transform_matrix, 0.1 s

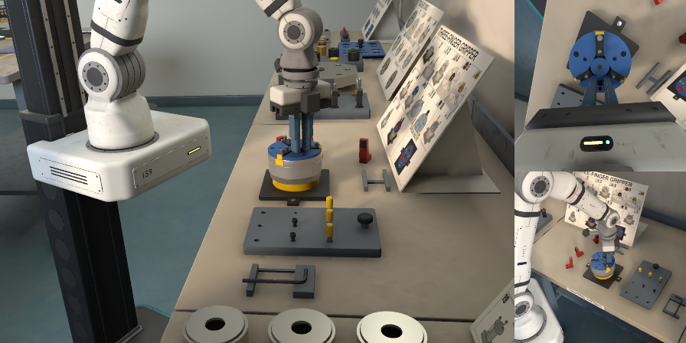R 480 88 102, -1 -1 -100, 48 88 -1, 14. Base. Camera 981 -771 468, -53 75 -39, 83 56 -5
matrix: -0.878 0.478 -0.008 0.480 0.478 0.878 -0.009 0.088 0.003 -0.012 -1.000 0.102; gripper: 0.014
base: 0.000 0.000 0.000

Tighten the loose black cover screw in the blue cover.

matrix: -0.993 0.115 -0.004 0.480 0.115 0.993 -0.012 0.088 0.003 -0.012 -1.000 0.103
